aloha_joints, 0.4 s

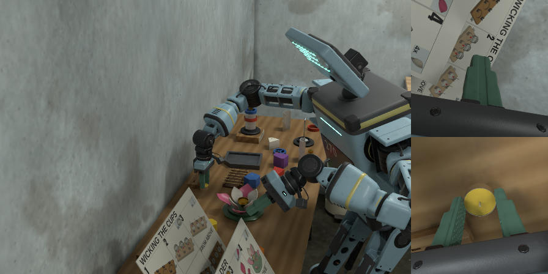R joints 108 48 -117 83 -86 63 -112, 528 -350 59, 1 1 -100, 57 82 2, 36. L joints 92 75 -63 127 -128 64 -37, 531 333 341, 82 -8 -57, 56 -4 82, 0. Torso joints 473. Base. Camera 889 1475 1096, -18 -90 -40, -98 21 -2
[1.598, 1.304, -1.097, 2.219, -2.235, 1.117, -0.649, 0.00, 1.888, 0.839, -2.044, 1.447, -1.494, 1.095, -1.948, 0.33, 0.473, 0.000, 0.000, 0.000]

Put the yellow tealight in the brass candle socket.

[1.598, 1.305, -1.097, 2.220, -2.234, 1.117, -0.649, 0.00, 1.914, 0.851, -2.037, 1.473, -1.491, 1.124, -1.940, 0.00, 0.473, 0.000, 0.000, 0.000]
